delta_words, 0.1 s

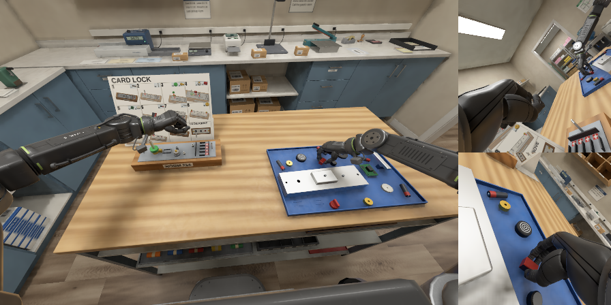R 397 524 426, 0 100 0, -62 0 79, 11, tips 12 27 104, 20 51 106, 5 52 105, -8 34 50, -18 34 45. L -153 376 452, 59 73 34, -67 68 -30, 0, tips 29 -54 85, 17 -35 54, 4 -34 54, -8 -32 49, -19 -32 46. Base. Head -5 48. Camera 547, 0 75 67, 100 0 0

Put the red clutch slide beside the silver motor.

R up 4 close 11t501513496i499493498m500494497r500501498l500501498 L right 0t500499500i500500500m500500500r500500501l500501500 B500500500
